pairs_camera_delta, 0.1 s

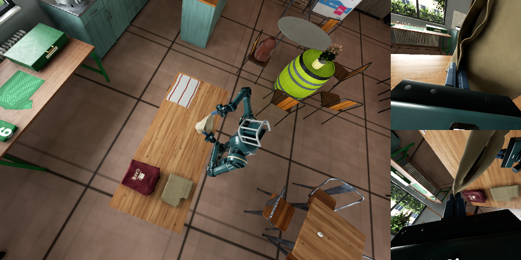R 160 -152 1500, -73 22 65, 54 76 35, 3. L 84 16 1794, -72 -66 22, 69 -64 35, 4. Base. Camera 2724, 15 -34 -93

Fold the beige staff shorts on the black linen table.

R: position x=+0 y=+0 z=-1 rotation rx=+0.0 ry=+0.0 rz=+0.1 grip=-1 | L: position x=+0 y=+0 z=+0 rotation rx=+0.0 ry=+0.0 rz=+0.0 grip=+2 | base forward=+0 left=+0 turn_left=+0.0
